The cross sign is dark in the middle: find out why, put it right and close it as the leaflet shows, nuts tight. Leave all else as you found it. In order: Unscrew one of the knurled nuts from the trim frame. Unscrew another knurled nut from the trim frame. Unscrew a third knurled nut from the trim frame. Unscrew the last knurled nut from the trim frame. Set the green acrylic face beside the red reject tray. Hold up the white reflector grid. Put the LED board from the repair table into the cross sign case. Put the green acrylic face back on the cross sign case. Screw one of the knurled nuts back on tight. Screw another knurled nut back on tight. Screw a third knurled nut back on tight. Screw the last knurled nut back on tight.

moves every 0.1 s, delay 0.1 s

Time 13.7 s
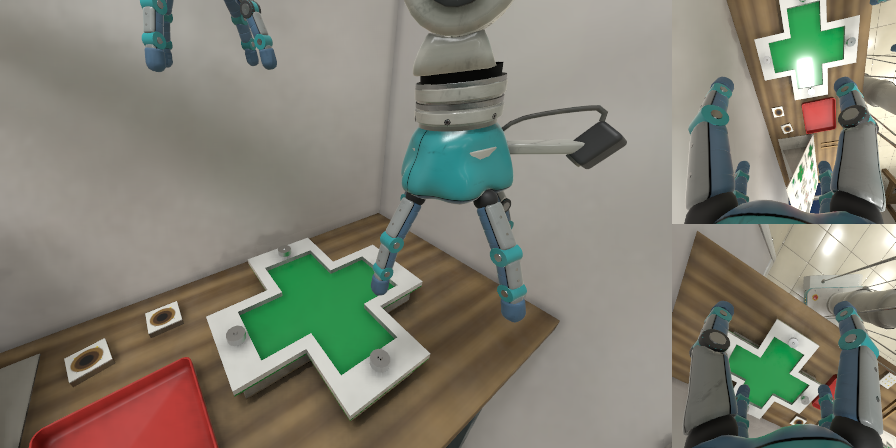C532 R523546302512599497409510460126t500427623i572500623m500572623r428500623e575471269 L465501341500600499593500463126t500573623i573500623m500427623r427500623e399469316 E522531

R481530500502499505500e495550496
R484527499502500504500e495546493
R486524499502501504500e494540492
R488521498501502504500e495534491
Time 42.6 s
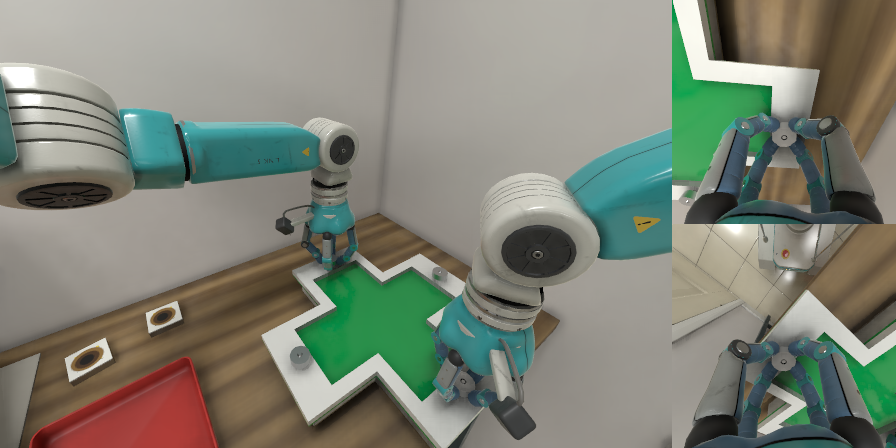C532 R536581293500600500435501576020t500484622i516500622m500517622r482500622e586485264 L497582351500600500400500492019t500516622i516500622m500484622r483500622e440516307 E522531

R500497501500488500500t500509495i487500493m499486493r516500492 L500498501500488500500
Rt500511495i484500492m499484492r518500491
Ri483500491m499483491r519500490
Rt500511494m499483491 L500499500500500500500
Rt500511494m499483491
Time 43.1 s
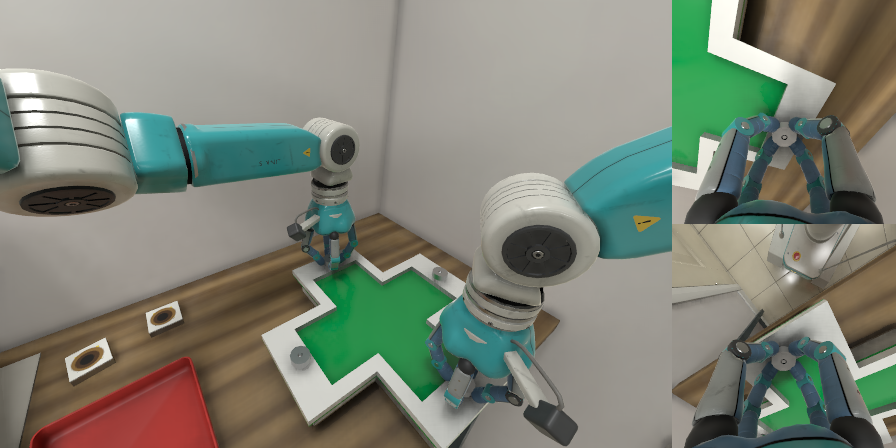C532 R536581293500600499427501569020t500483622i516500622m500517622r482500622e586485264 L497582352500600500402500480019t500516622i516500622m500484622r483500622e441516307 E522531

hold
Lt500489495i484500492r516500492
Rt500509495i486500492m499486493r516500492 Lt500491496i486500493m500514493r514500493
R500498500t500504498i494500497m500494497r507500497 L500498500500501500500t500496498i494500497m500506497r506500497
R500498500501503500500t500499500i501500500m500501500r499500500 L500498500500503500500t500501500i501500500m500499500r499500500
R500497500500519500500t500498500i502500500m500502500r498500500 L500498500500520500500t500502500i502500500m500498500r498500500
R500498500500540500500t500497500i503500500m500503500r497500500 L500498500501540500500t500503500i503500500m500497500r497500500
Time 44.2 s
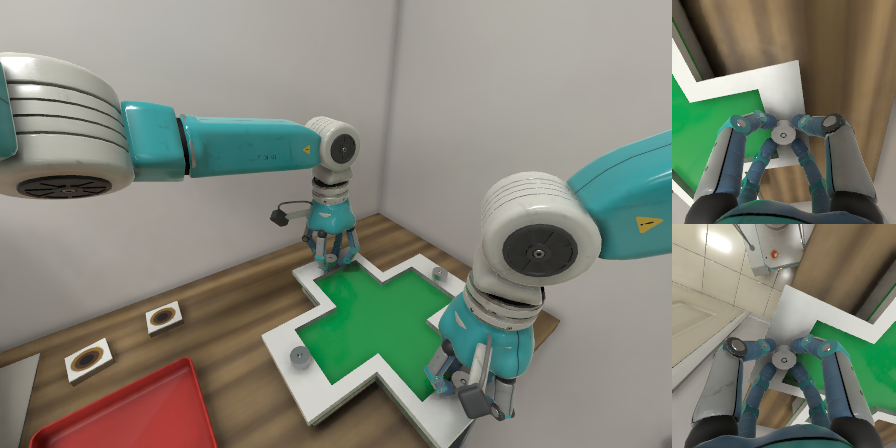C532 R536581293501600500498500600030t500479622i521500623m500522622r477500623e587487263 L497582352500600500417500556028t500521622i521500623m500479622r478500622e440513309 E522531

R500499499500555500500t500498500i503500500m500502500 L499498499500553500500t500502500i503500500m500498500r498500500
R500498499500554500500t500498501m500502501 L500498499500553500500m500497501r498500501
R500498499500554500500 L500498499500553500500t500502501
R500499499500555500500 L500498499500553500500t500502501i502500501
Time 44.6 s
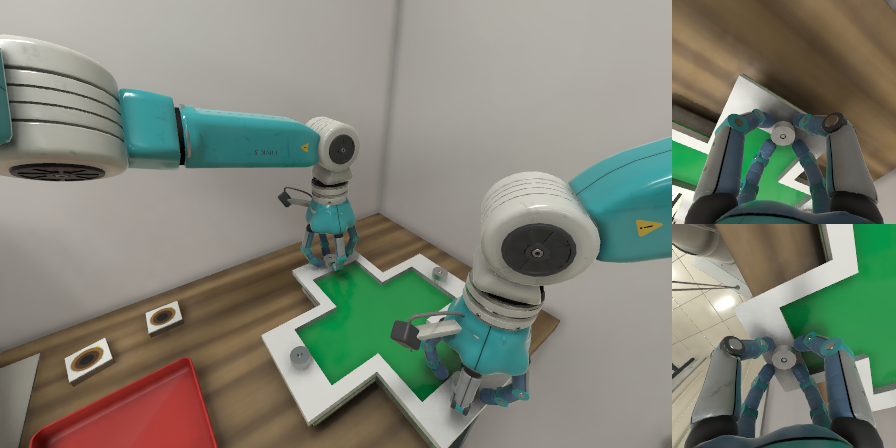C532 R536581293501600499571500571035t500476623i524500623m500524623r476500623e589490262 L497582352500600500481500598032t500523622i523500623m500477623r477500623e439510311 E522531

R500499499501555500500 L500498499500553500500m500499500r499500500
R500499499501554500500 L500499499500553500500m500499500
R499499499500554500500 L500499499500554500500e500498501
R500498499500555500500 L500498500500553500500
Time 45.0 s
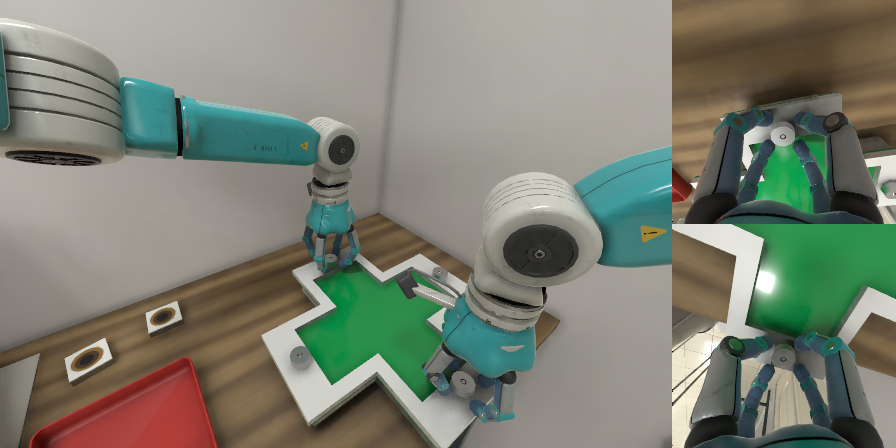C532 R536581293500600500600500498036t500475623i524500623m500525623r476500623e590493260 L497582352500600500556500583035t500525623i525500623m500476623r476500623e439507313 E522531

R500498499500555500500 L499498499500553500500
R500499499500554500500e502506497 L499498499500553500500
R500499499500555500500 L499499499500554500500
R500499499500555500500 L500498500500553500500
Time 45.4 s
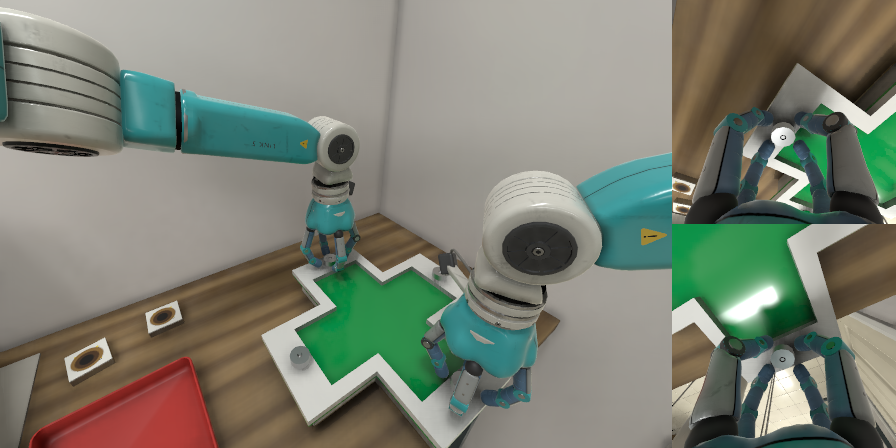C532 R536581293500600499567499426036t500475623i524500623m500525623r476500623e591496258 L497581352500600500598500519035t500525623i525500624m500476623r475500623e439505314 E522531

R500499499500554500500 L500498499500553500500
R500499499500554500500 L500499499500553500500
R500498499500555499500 L500499499500553500500
R500499499500553499500 L500498499500552500500
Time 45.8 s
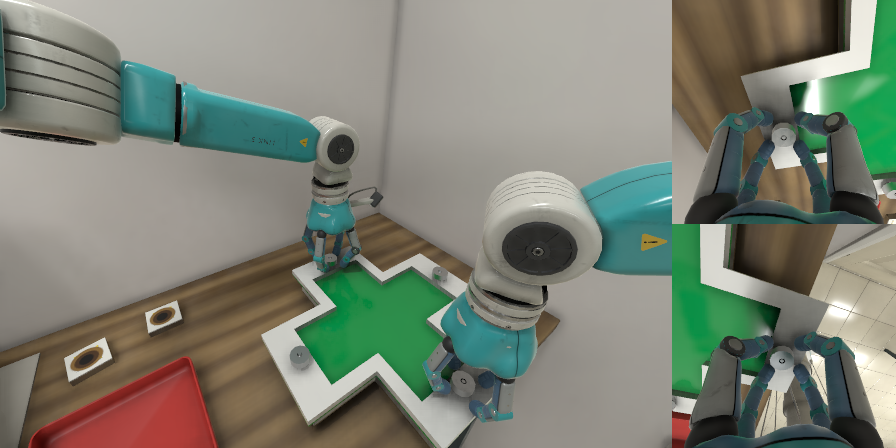C532 R536581293500600499493499400036t500475623i524500623m500525623r476500623e592501256 L497582352500600500582500443035t500525623i525500624m500476623r475500623e439503315 E522531

R499499499500536500500 L500498499500536500500
R499499499500515500500 L499498499500515500500
hold
hold
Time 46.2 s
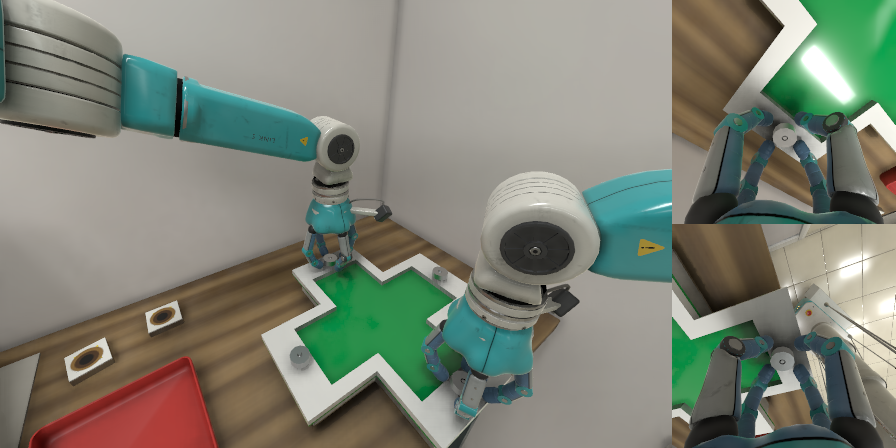C532 R536581293500600499452500412036t500475623i524500623m500525623r476500623e592503255 L497581352500600500552500415035t500525623i525500624m500476623r475500623e439502315 E522531

R500498499
hold
Rt500505500i496500500m500495500r504500500 Lt500495500i494500500m500505500r505500500
hold
Rt500505500m500494500r504500501 L500499499500499500500t500495500i494500500m500505500r505500500
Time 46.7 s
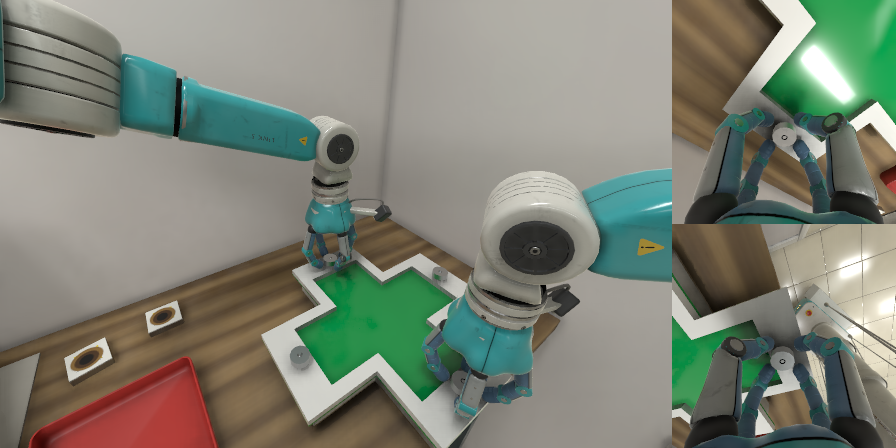C532 R536581293501600499452500412030t500479623i522500623m500522623r478500623e592503255 L497581352500600500552500415029t500521623i521500624m500478623r478500623e439502315 E522531

R500499499501499500500t500505500i496500500m500494500r504500500 Lt500495500i494500499m500505500r505500500
Rt500504500i496500501r505500500 L500498499500499500500t500499500i497500499m500502500r502500500
R500499499500499500500t500503500i496500501 Lt500496498i493500497m500507497r507500497
R500499499500491500500t500503499i497500499m500495498r505500498 L500498500500491500500t500492496i488500494m500512494r513500494
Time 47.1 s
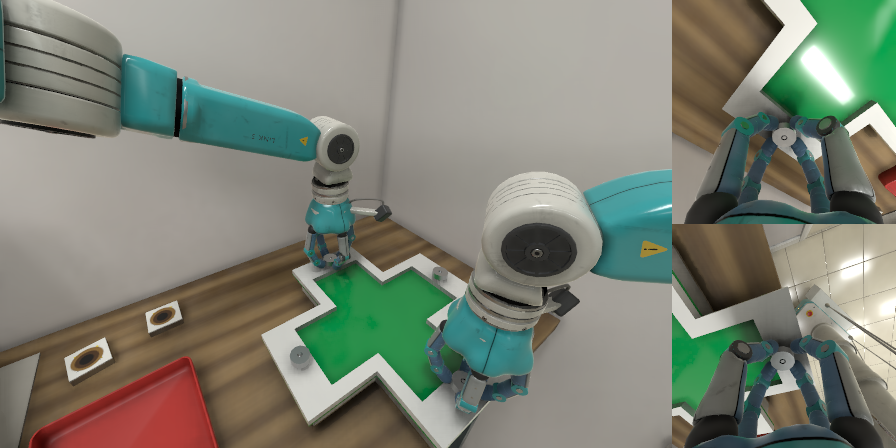C532 R536581293500600500453500411022t500483624i518500624m500518624r481500624e592503255 L497581352500600500553500415023t500518623i517500623m500481623r481500623e439502315 E522531

R500499499500471500500t500507497i493500496m500490495r510500495 L500498500500471500500t500491495i487500493m500513493r514500493
R500498499500454500500t500508496i492500495m500487494r512500494 L500498499500454500500t500492496i488500494m500512494
R500498499500447500500t500508496m500488494 L500498499500447500500i489500495e499507496
R500498499500446500500t500509495i492500495m500486493r513500493 L500497499500446500500
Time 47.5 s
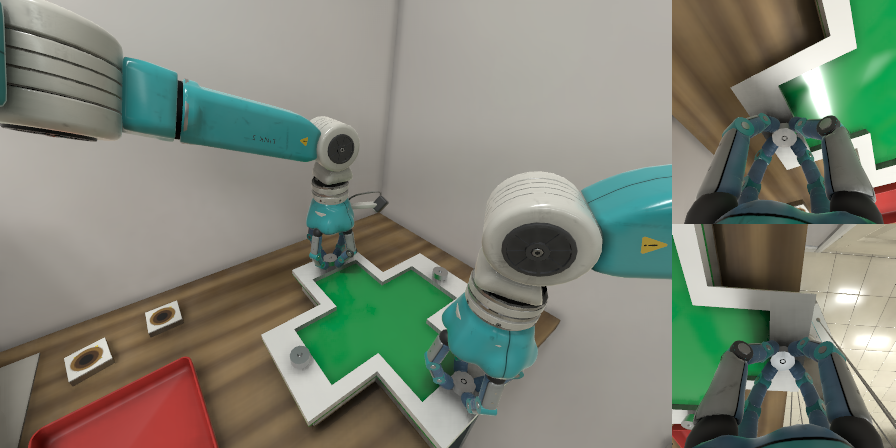C532 R536581293500600500510500400020t500484623i515500622m500516623r482500623e592499257 L497582352500600499591500459020t500517622i516500622m500483622r482500623e439504314 E522531

R500498499500446499500t500511494i489500494m500483491r516500492 L500497499501446500500
R500498498500446499500t500512493i487500493m500482490r518500491 L500498499501446500500
R500497498500446500500t500513493m500481490 L500498499500446500500
R500497498500446500500r518500491 L501498498500446500500
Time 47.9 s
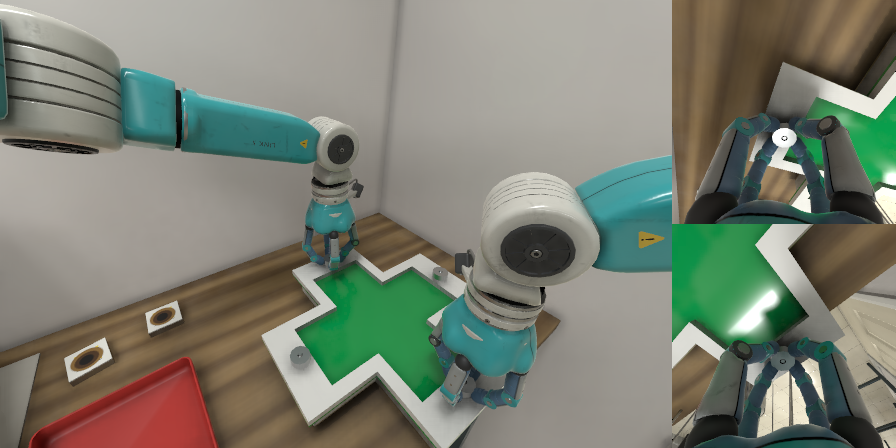C532 R536581293501600500578499437019t500484623i515500621m500516623r483500622e591495259 L497582352500600499593500536020t500517622i516500622m500483622r482500623e439506313 E522531

R500498498500445500500i486500493m500482490 L501498498500446500500i488500494m500512494r514500493
R500497498500445500500 L501498498500446500500t500491496i486500493m500515493r516500492
R500497498500446500500 L501498499500446500500t500490495i484500491m500516491r517500491
R500498498500446500500 L501498499501446500500i483500491m500517491r518500491e500508495
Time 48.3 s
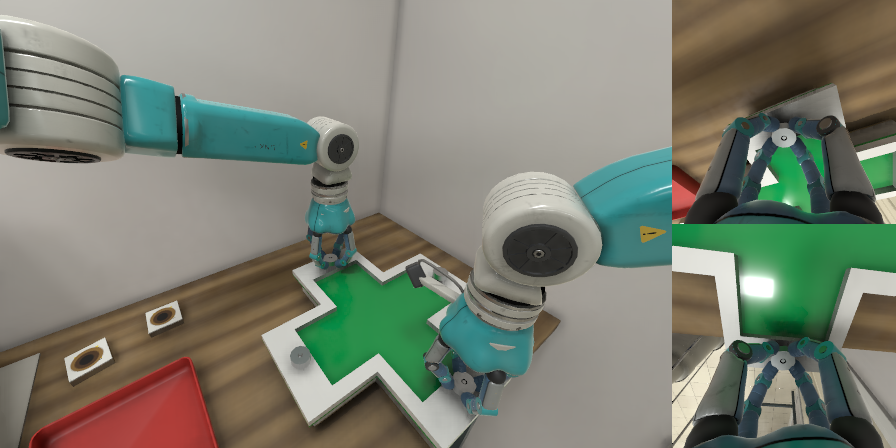C532 R536581293500600500599500512019t500484623i515500622m500516623r483500622e590492261 L497582352500600499539501592020t500516622i516500622m500483622r482500622e439508312 E522531

R500498498500446500500 L501497499501446500500t500490495
R500498498500446499500 L501497499500446500500
R501498498500446499500 L501498499500446500500
R501497498500446500500 L501498499501446500500
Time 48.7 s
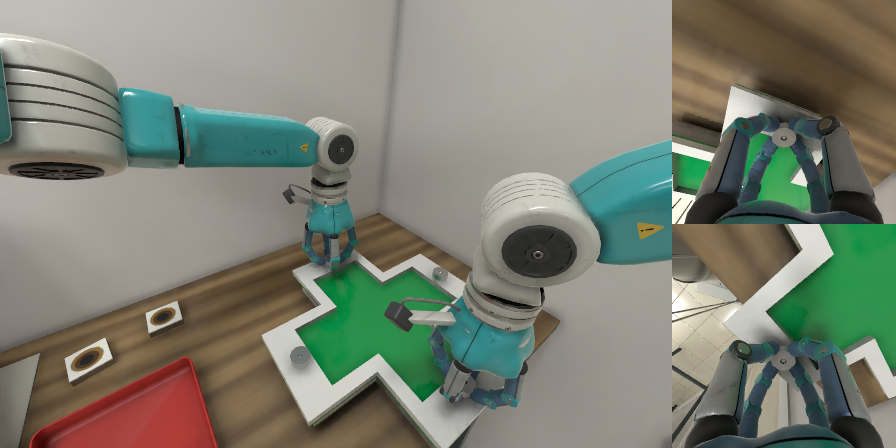C532 R536581293501600500561500580019t500484623i515500622m500516623r483500622e588489262 L497582352500600499461501592020t500516622i516500622m500483622r483500622e439511310 E522531

R501498498500446500500 L501498500501446500500
R501498499500446500500 L501498500500446500500
R501498499500445499500 L501498500500446500500
R501498499500446499500 L501498500500446500500
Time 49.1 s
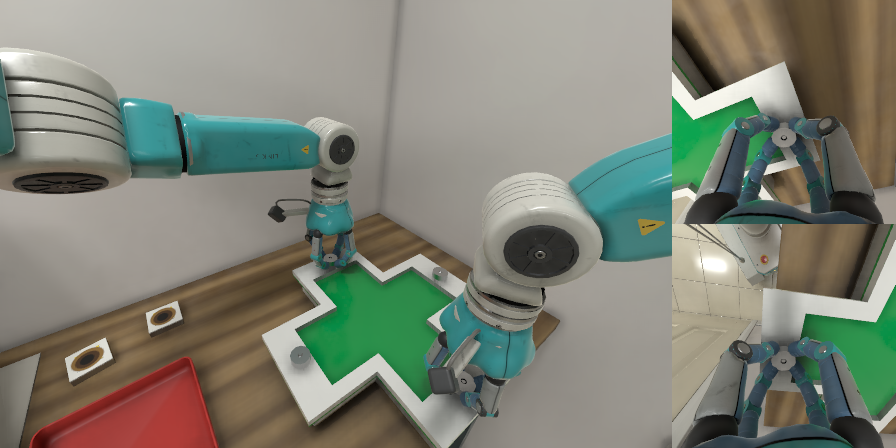C532 R536581293500600500485500599019t500484623i515500622m500516623r483500622e587486263 L497582352500600499407500536020t500516622i516500622m500483622r483500622e440513309 E522531

R501498499500446499500 L501498500501446500500
R501498499500454500500 L501498501501454500500
R501498499500474500500 L501498501501474499500
hold
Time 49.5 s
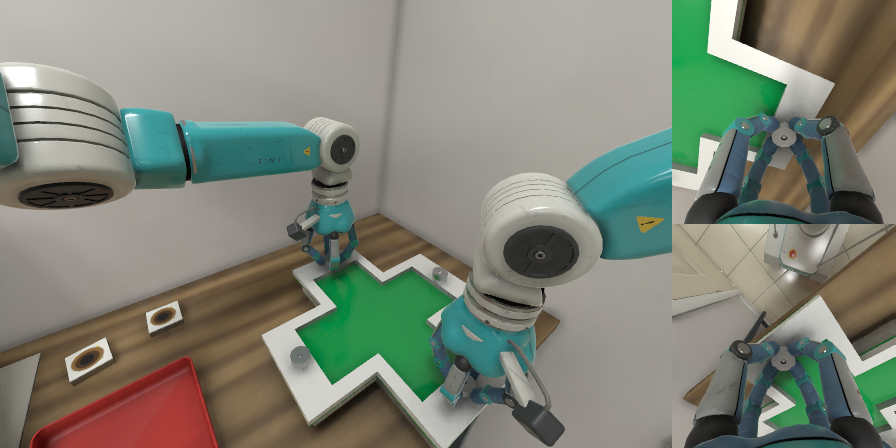C532 R536581293500600500430500572019t500484622i515500622m500516623r483500622e586485264 L497582351500600500403500475020t500517622i516500622m500483622r483500622e440516308 E522531

Ri487499493m501481489 L500498501500499500500
hold
hold
L500499499500500500500
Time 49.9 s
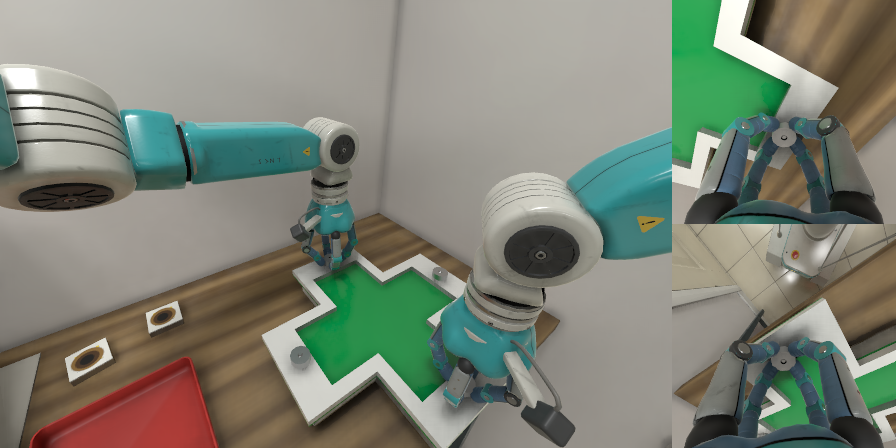C532 R536581293500600500429500571019t500484622i515500622m500516623r483500622e586485264 L497582351500600499404500474020t500517622i516500622m500483622r483500622e441515308 E522531

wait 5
Rm501480489
Rm501480489
Rt500510495i489500495m501484492r514500493 Lt500491496i486500493m500513494r513500494
Rt500504498i496500498m500494497r506500497 L500498500t500497499i494500498m500505498r505500498
R501498500500504500500t500499500i501500500m500501500r499500500 L500497500501504500500t500501500i501500500m500499500r499500500
R501498500500521500500t500498500i502500500m500502500r498500500 L500498501501521500500t500502500i502500500m500498500r498500500
R501498500500541500500t500497500i503500500m500503500r497500500 L500498500500541500500t500503500i503500500m500497500r497500500
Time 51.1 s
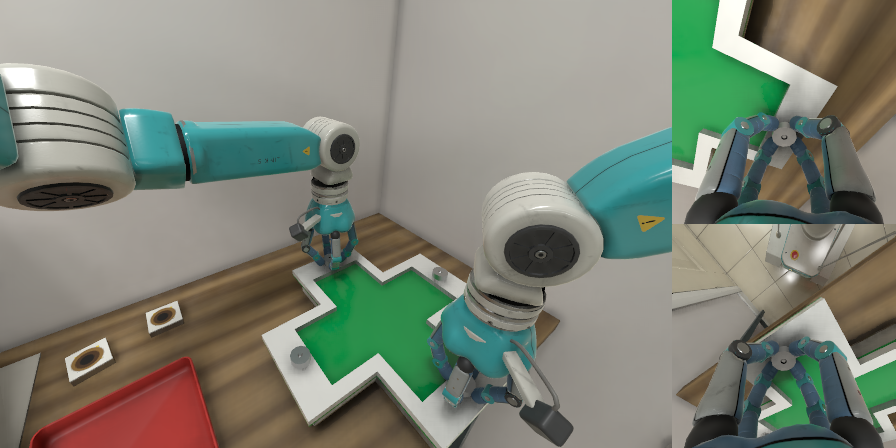C532 R536581293500600500439500579023t500482623i518500622m500518623r482500623e586485264 L497581352500600500401500486023t500519623i518500623m500482622r481500622e440515308 E522531

R500498499500551500500t500496500i503500500m500503500r496500500 L500498500500551500500t500504500i503500500m500496500r496500500
R500498499500554500500t500495500i506500500m500506499r495500500 L500498499500553500500i503500500
R500498499500554500500t500495500i506500500 L500499499500553500500
R499499499500553500500i504500500m500503500 L500499499500554500500i503500500
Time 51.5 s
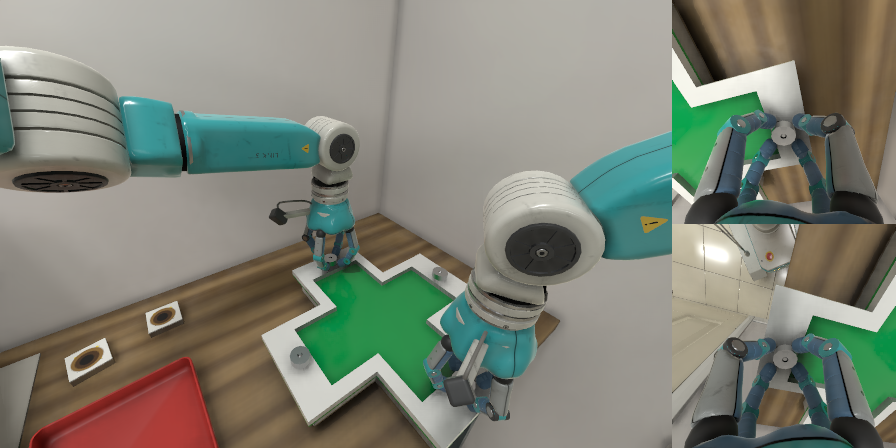C532 R536581293500600500512500599033t500477623i523500622m500523623r477500623e588487263 L497582352500600500419500559030t500522623i521500623m500478622r478500622e439512310 E522531

R500499499500553500500i501500501 L500498499500554500500t500501500m500498500r498500500
R500499500500554500500i500500501 L500498499500553500500t500502500
R500499499500554500500 L500498499500553500500i502500500
R499499499500553500500 L499498499500553500500m500498500
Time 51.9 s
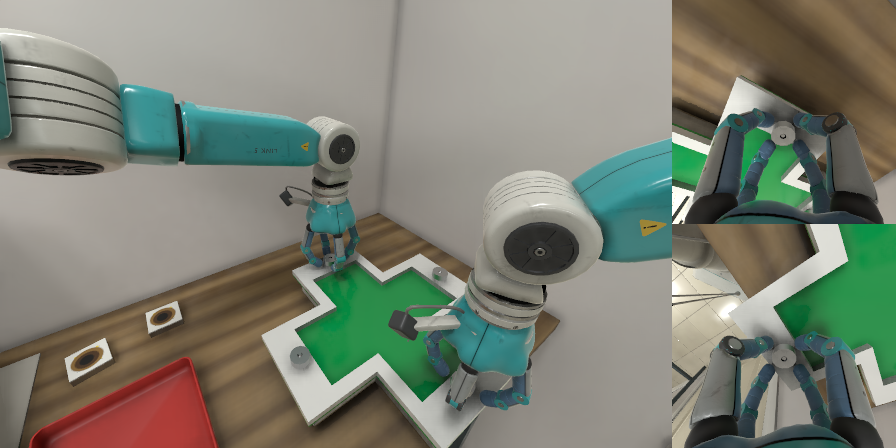C532 R536581293501600499579500561036t500475623i525500623m500525623r476500623e589490261 L497581352500600500486500599034t500524623i524500623m500477622r476500622e439509312 E522531

R499498499500553500500 L499499499500554499500m500499500
R500499499500554500500 L500499499500554500500m500499501r499500501
R500499499501554500500 L500498500500553500500
R500499499500553500500 L500498500500553500500e500498501
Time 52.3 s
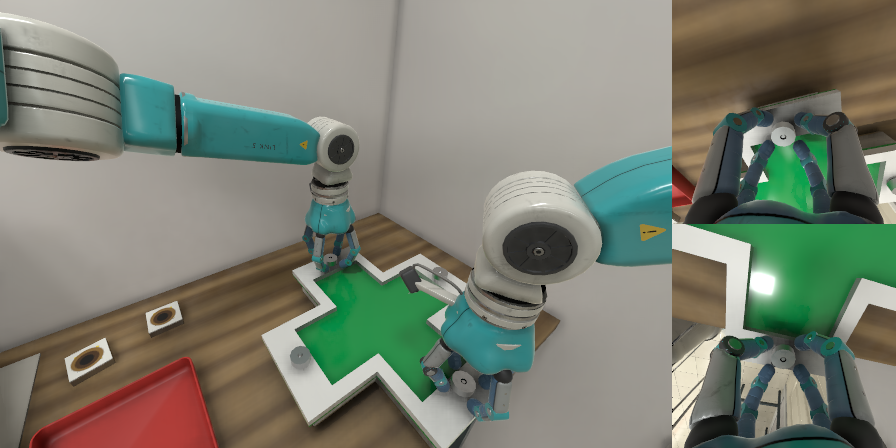C532 R536581293500600500599500487036t500475623i525500623m500525623r476500623e590493260 L497581352500600500561500580035t500524623i525500623m500475623r475500623e439506313 E522531

R500498499500553500500e502506497 L499499499500553500500
R500498499500554500500 L500499498500554500500
R499499499500554500500 L500498499500554500500
R500499499500553500500 L500498499500553500500
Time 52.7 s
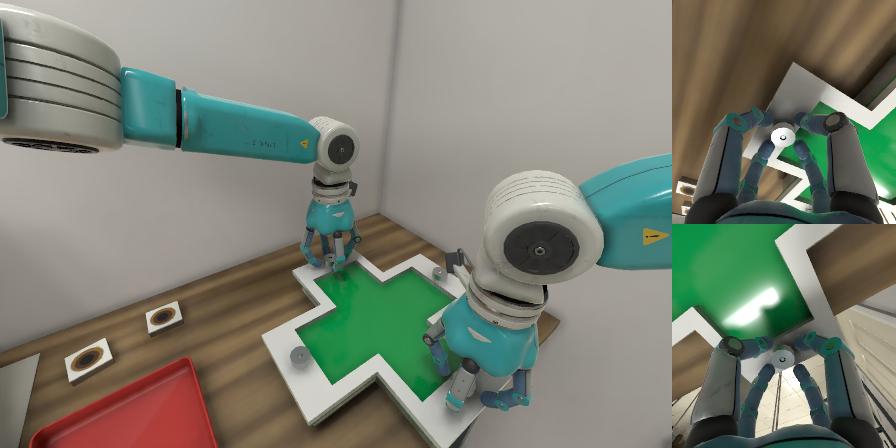C532 R536581293500600499560500420036t500475623i525500623m500525623r476500623e591497258 L497582352500600500599500513035t500524623i525500623m500475623r475500623e439505314 E522531

R500499499500553499500 L499498500500553500500
R500499499500554499500 L499498499500554499500
R500499499500554500500 L500498499500554499500
R500498499501551500500 L500498499500551500500
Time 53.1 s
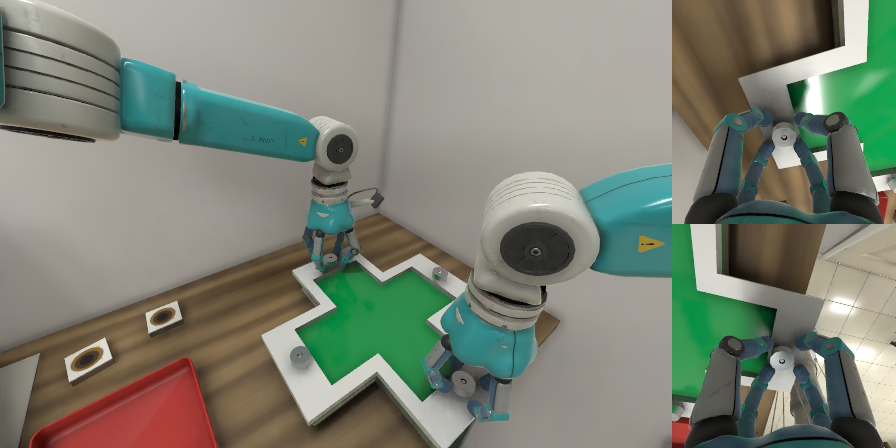C532 R536581293500600499485499401036t500475623i525500623m500525623r476500623e592501256 L497581352501600500579499438035t500524623i525500623m500475623r475500623e439503315 E522531

R500499499500533500500 L500499499500533500500
R500499499500513500500 L500499499500513500500
hold
hold
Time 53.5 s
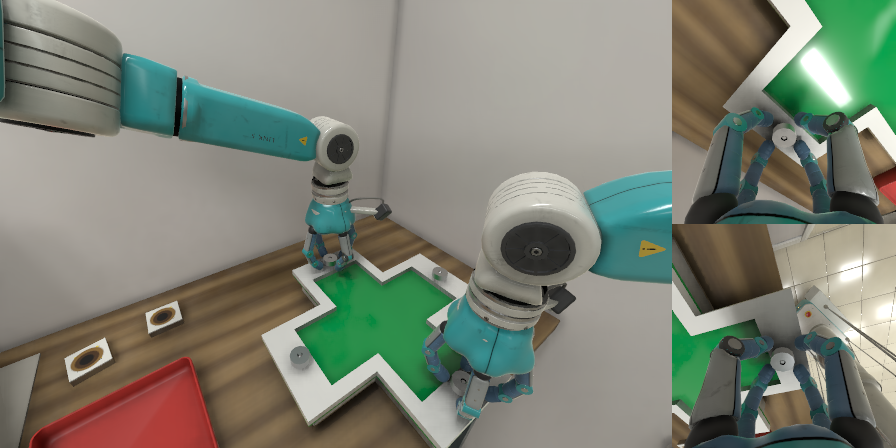C532 R536581293500600500457500410036t500475623i525500623m500525623r476500623e592503255 L497581352500600500557500418035t500524623i525500623m500475623r475500623e439502315 E522531

Rt500502500i496500500m500497500r502500500 Lt500498501i497500500m500504500r504500500
R500498499500499500500t500504500i495500500m500495500r504500500 L499498499500499500500t500496501i495500500m500505500r506500500
Ri495500500 Lt500495500m500505500r506500500
R499498499500499500500t500504500i494500500m500495500r504500500 L499498499500499500500t500494500i495500500m500506500r506500500
Rt500504500i495500500m500495500r499500500 L500499499500499500500t500495500i495500500m500505500r505500500
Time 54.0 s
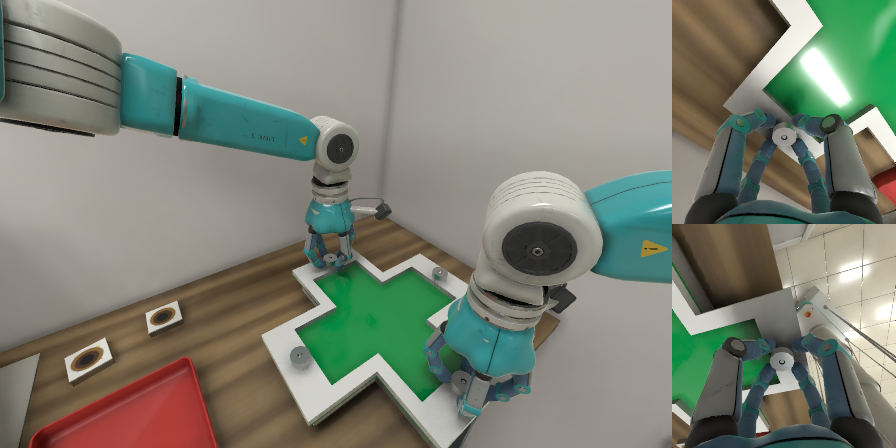C532 R536581293500600500458500409028t500479623i520500623m500520623r478500623e592503255 L497581352500600500558500418027t500520623i520500623m500480623r480500624e439502315 E522531

R500499499500495500500t500504501r499500500 L500499500500495500500t500498499i498500499m500503498r504500498
R500499500500477500500t500501500i497500499m500498499r503500499 L500498499500477500500t500495497i493500496m500508495r509500495
R500499500500458500500t500504498i492500496m500493496r510500497 L500498499500458500500t500492496i489500495m500512494r513500493
R499499499500449500500t500505497i492500496m500492496r511500496 L500498499500449500500t500492496i489500495r513500494
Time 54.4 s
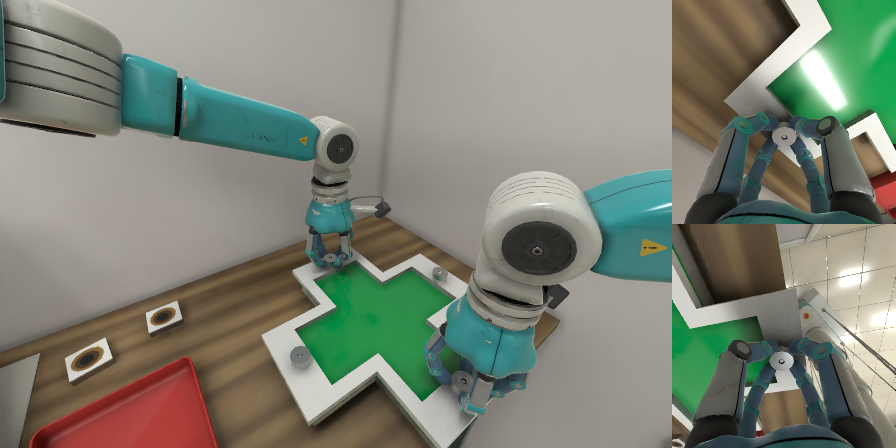C532 R536581293500600499480499402023t500482623i516500623m500518623r479500623e592501256 L497581352500600499575500434020t500517623i517500622m500483622r483500623e439503315 E522531

R499498499501447500500t500505497i492500496m500492496 L500498499500448500500m500511495e500507497
R499498499500447500500t500506497i491500495m500491496r509500496 L501498499501447500500m500511495r513500494
R499498498500447500500t500508496i489500494m500489495r511500495 L501498499501447500500
R499498498500447500500i488500494m500488495r512500495 L500498499500447500500i489500494m500512494r514500493
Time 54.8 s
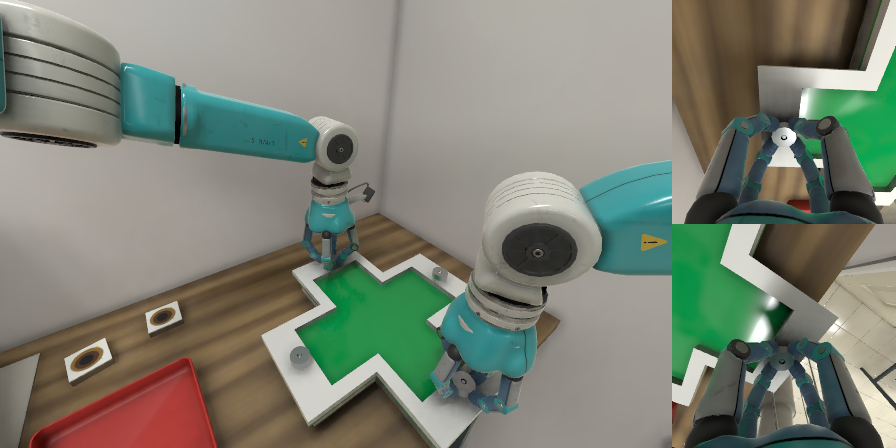C532 R536581294501600500554499416020t500482622i514500622m500516622r481500622e591497258 L497582352500600500600500506019t500516622i516500622m500483622r483500623e439505314 E522531

R499498498500447500500t500510495i486500493m500487494r514500494 L500498499500447500500t500491495i487500493m500514493r515500492
R499497498500447500500t500511494i484500491m501485492r515500493 L501498499500447500500t500492496i489500494m500512494r514500493
R499498497500447500500t500512494i483500491r516500492 L501498499500447500500i489500495
R500498497500447500500m501485491 L500498499500447500500i487500493m500514493r515500492
